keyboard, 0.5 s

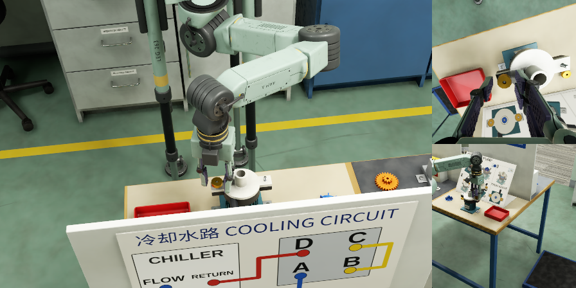R -50 994 810, 0 100 0, 99 0 -17, 40. Camera 1115, -4 73 68, 100 5 0

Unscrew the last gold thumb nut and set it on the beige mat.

> x26
